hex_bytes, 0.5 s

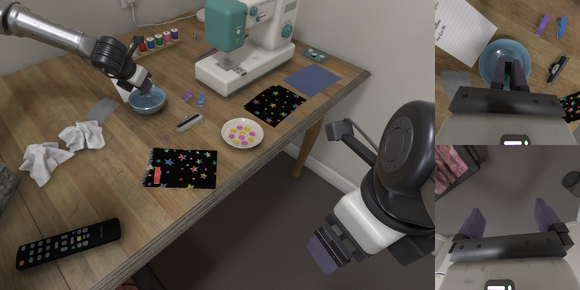R 178 322 136, 2 100 6, 90 -4 44, 94. L -222 500 698, 27 85 46, 86 0 -51, 14. Base. Camera 590, 1 74 67, 100 -2 0

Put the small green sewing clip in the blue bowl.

80080080080080080000080977E8567EC7FC81BFFF800800800
